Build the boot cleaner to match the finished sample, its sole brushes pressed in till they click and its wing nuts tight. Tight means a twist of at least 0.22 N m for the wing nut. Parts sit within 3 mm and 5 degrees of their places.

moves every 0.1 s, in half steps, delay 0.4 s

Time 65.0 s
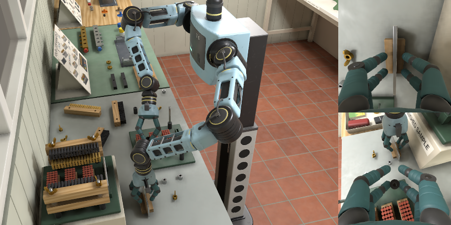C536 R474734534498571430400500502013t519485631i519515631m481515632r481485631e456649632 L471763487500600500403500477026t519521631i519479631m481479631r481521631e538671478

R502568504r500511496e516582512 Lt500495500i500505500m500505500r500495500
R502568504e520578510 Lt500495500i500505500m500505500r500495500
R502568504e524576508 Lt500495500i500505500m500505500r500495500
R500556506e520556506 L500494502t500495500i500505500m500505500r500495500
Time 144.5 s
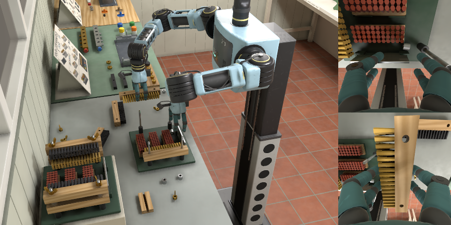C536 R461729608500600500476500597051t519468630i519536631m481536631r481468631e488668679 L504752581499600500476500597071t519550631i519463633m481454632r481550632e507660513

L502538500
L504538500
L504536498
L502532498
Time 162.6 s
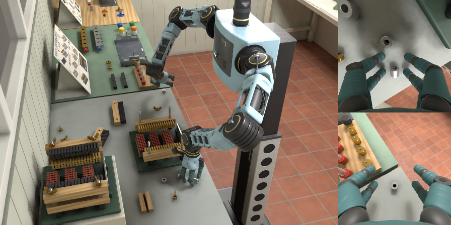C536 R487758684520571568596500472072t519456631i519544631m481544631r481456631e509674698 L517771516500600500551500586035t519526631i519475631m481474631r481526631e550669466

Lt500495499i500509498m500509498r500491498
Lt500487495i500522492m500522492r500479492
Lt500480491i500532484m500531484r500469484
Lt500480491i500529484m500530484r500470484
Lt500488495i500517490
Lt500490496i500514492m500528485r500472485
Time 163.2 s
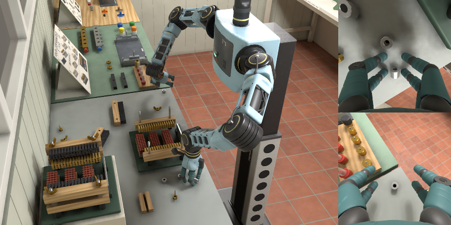C536 R487758684520571568596500472072t519456631i519544631m481544631r481456631e509674698 L517771516500600500551500586022t519519631i519481631m481481631r481519631e550670466

Lt500491496i500513493m500527486r500473486
Lt500492497i500512494m500525487r500475487
Lt500493497i500511494m500524488r500476488
Li500510495m500523489r500477489
Lt500494498i500509495m500522490r500478490
Lt500495498i500508496m500521491r500479491
Li500507496m500520491r500480491
Lt500496499i500506497m500519492r500481492
Li500505497m500517492r500483492
Lt500497499i500504498m500517493r500484493
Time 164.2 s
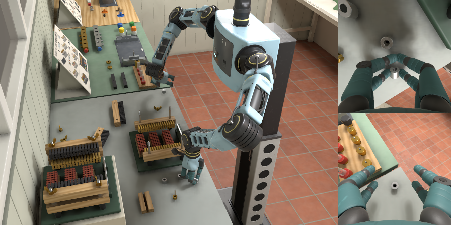C536 R487758684520571568596500472072t519456631i519544631m481544631r481456631e509674698 L517772516500600500551500586000t519509627i519498625m481486629r481514629e550670466

Lt500498499i500503499m500515494r500485494
Lt500499499i500502499m500514494r500486494e508508500
L502500502i500501500m500513495r500487495e526526498
Lt500499500r500488495e544542498
Li500502499m500514494r500486494e554550500
Lt500498499i500503498e556550504
Lt500498499i500502498e554548508
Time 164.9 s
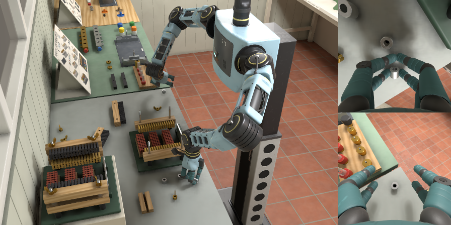C536 R487758684520571568596500472072t519456631i519544631m481544631r481456631e509674698 L517772516500600500551500586000t519510628i519497626m481485630r481515630e550670466

Lt500499499i500501499m500513495r500487495e552546510
Le552548514
L502500498i500502499m500514494e552548518
Lt500497499i500504498m500515493r500485493e554550524
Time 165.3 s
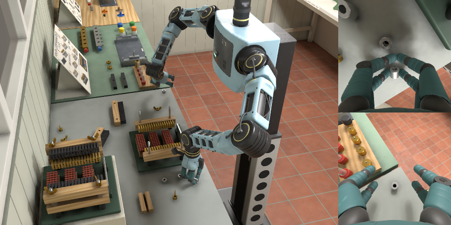C536 R487758684520571568596500472072t519456631i519544631m481544631r481456631e509674698 L517772517500600500551500586000t519510628i519496626m481485630r481515630e558678466

Li500505498m500516493r500484493e554552530
Lm500517493r500483493e556556536
Lt500497499e558560544
Li500504498m500516493r500484493e558562554
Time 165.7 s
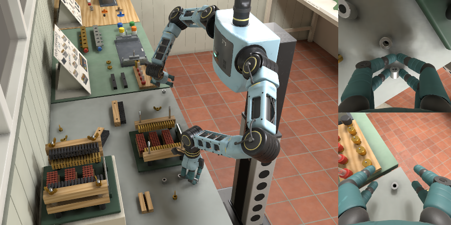C536 R487758684520571568596500472072t519456631i519544631m481544631r481456631e509674698 L517772517501600500552500586000t519510627i519496626m481485630r481515630e567686468

Lt500498499i500503498m500515493r500485493e560566566
Li500503499m500515494r500485494e560568580
Li500502499m500514494e556568594
L502494498e546554586
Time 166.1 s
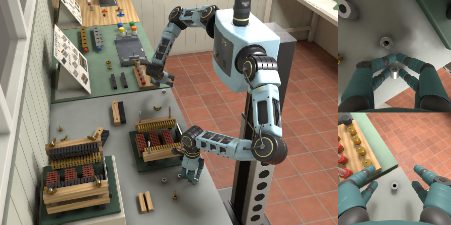C536 R487758684520571568596500472072t519456631i519544631m481544631r481456631e509674698 L517772517500600501552499586000t519510628i519497626m481486630r481515630e576695474

L502478494m500515494e522524542
L500458480e502490486
L500442456e498464450
L502444440504492510500e522452448
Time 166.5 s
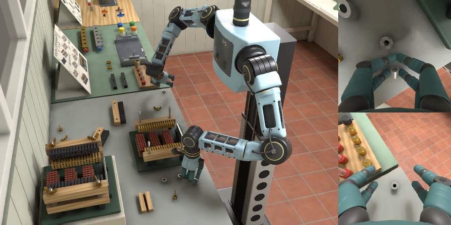C536 R487758684520571568596500472072t519456631i519544631m481544631r481456631e509674698 L517772516500600501552499586000t519510627i519497626m481485630r481515630e586706486

L506462454514472530500e570448472
L510482478522450554500e620452513
L510494496526432578500e662460575
L510498498522424588500e671470639
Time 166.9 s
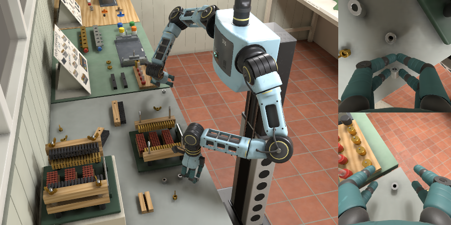C536 R487758684520571568596500472072t519456631i519544631m481544631r481456631e509674698 L517766513500600500551500586000t519510627i519497626m481485630r481515630e589706488

L512498496512428584500e649484693
R500500500 L512500496502436576500e605496744
L510502498496442570500e557496760
L508504502488438574500e511488764
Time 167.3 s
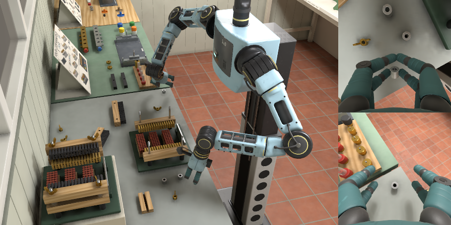C536 R487758683520571568596500472072t519456631i519544631m481544631r481456631e509674698 L517762508474596508530500595000t519510627i519497626m481485630r481515630e606699488

L506506504480430578500
L508504502476434570500e463492654
L506504504478450552500e466502582
L506502500486468530500
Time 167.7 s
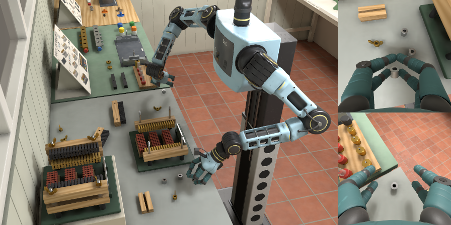C536 R487758684520571568596500472072t519456631i519544631m481544631r481456631e509674698 L517761508433574495491499600000t519510627i519497626m481485630r481515630e626697523

L504502498
L508500492e502500494
L512496486e512498480
L524500482e520494466
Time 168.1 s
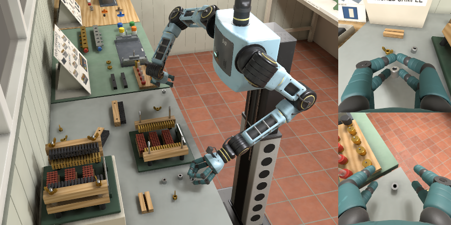C536 R487758684520571568596500472072t519456631i519544631m481544631r481456631e509674698 L517761507417540461457500591000t519510627i519497626m481485630r481515630e622696552

L532506482e524492460
L528510486
hold
hold
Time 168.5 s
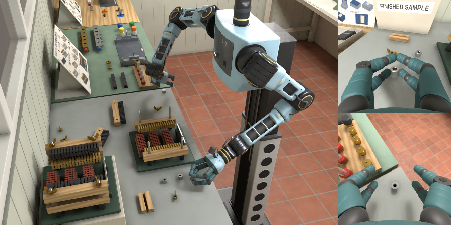C536 R487758684520571568596500472072t519456631i519544631m481544631r481456631e509674698 L519761506418534454451500587000t519510627i519497626m481485630r481515630e621696552

hold
hold
L500514498
L502528498e494516476
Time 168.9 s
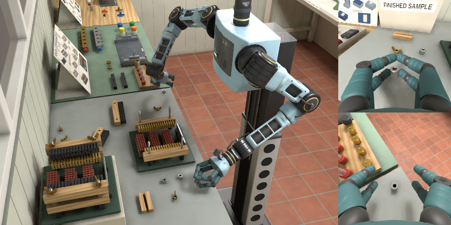C536 R487758684520571568596500472072t519456631i519544631m481544631r481456631e509674698 L523762504418534454451500587000t519510627i519497626m481485630r481515630e625695547

L502534498e492518472
L502528498500500500500e494516478
L500516498e494510488
hold
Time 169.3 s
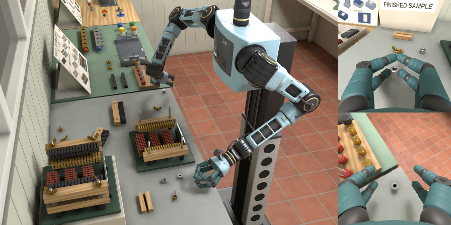C536 R487758684520571568596500472072t519456631i519544631m481544631r481456631e509674698 L523762504418534454451500587000t519510627i519497626m481485630r481515630e624695546

L502502500
hold
hold
hold
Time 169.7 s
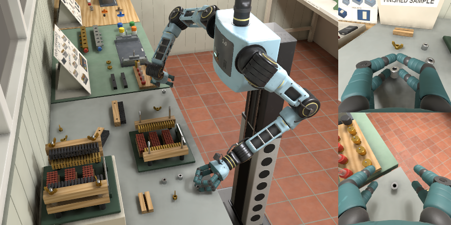C536 R487758684520571568596500472072t519456631i519544631m481544631r481456631e509674698 L523767504418534454451500587000t519510627i519497626m481485630r481515630e623698542

hold
Le502502488
Le506502460
L500500498e510502432
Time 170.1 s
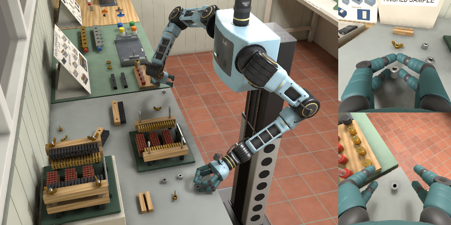C536 R487758684520571568596500472072t519456631i519544631m481544631r481456631e509674698 L523767504418534454451500587000t519510627i519497626m481485630r481515630e623698542

Le508502408
L502500498500500500500e502502392
Le493502380
Le479500372
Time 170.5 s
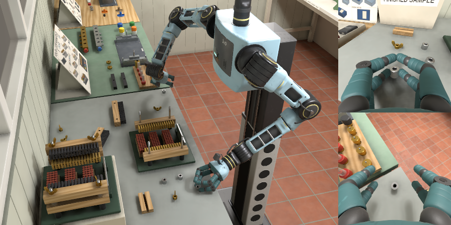C536 R487758684520571568596500472072t519456631i519544631m481544631r481456631e509674698 L523767504418534454451500587000t519510627i519497626m481485630r481515630e624698540

L502502498e465500370
L500502498e449500372
Le437498380
Le426498390
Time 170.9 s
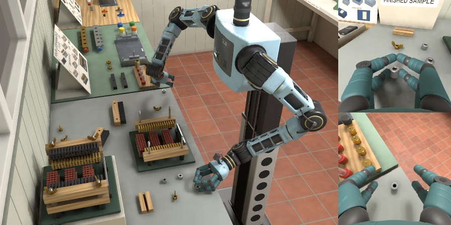C536 R487758684520571568596500472072t519456631i519544631m481544631r481456631e509674698 L523767504418534454451500587000t519510627i519497626m481485630r481515630e625698523

Le420496402
L502500498e416496414
Le416496426
Le416496438
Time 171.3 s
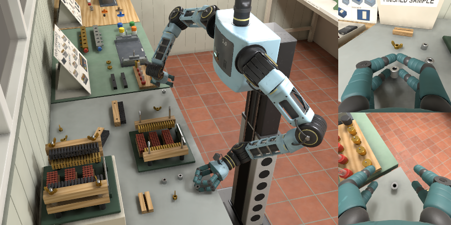C536 R487758684520571568596500472072t519456631i519544631m481544631r481456631e509674698 L523767504418534454451500587000t519510627i519497626m481485630r481515630e618698502

Le416496450
Le416496458
Le418496466
Lm500514494r500486494e424498474
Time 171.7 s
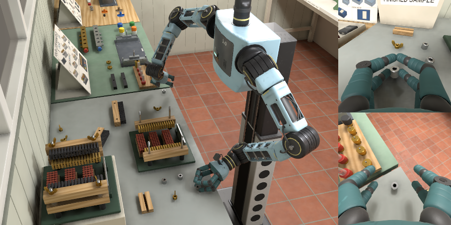C536 R487758683520571568596500472072t519456631i519544631m481544631r481456631e509674698 L523768504418534454451500587000t519510627i519497626m481485630r481515630e604697486

L500498502t500503501i500496501m500508497r500492497
Lt500511503i500485504m500497500r500503500
L502498504t500515503i500479505m500490501r500510501
L504496504m500489501r500511501
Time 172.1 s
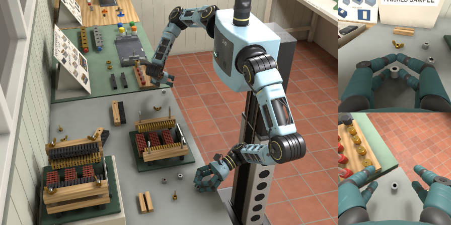C536 R487758683520571568596500472072t519456631i519544631m481544631r481456631e509674698 L523768503418534454451501587000t519510627i519497626m481485630r481515630e591697478

hold
L504496502m500496501r500504501
L506494504m500499500r500501500
L510490506
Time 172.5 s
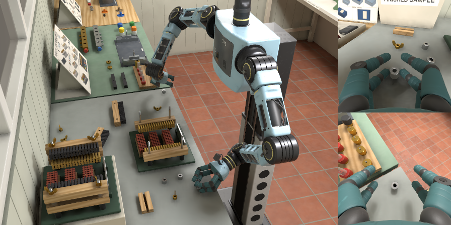C536 R487758683520571568596500472072t519456631i519544631m481544631r481456631e509674698 L523767504418534454451500587024t519522630i519482630m481480630r481520630e585696476

L510486506502500496500
L506480506506500488500
L496472504514500476500e488460468
L486464498520500464500
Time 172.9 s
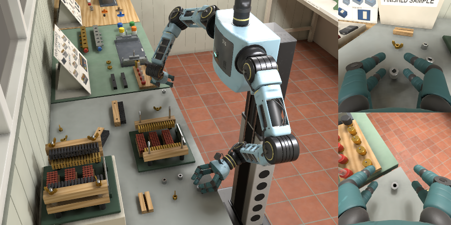C536 R487758683520571568596500472072t519456631i519544631m481544631r481456631e509674698 L524767504418534454451500587033t519525631i519475631m481474631r481526631e585696476

L480460488528500450500
L482464482530500444500
L490474488524502458500
hold
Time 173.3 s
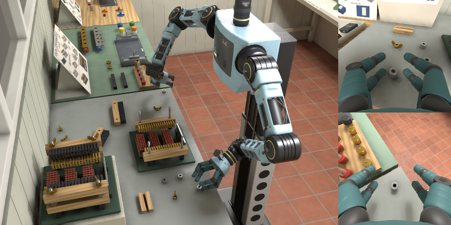C536 R487758684520571568596500472072t519456631i519544631m481544631r481456631e509674698 L524763505422543456451500587034t519525631i519475631m481475631r481526631e585693474

L502494500
L502498500
hold
hold
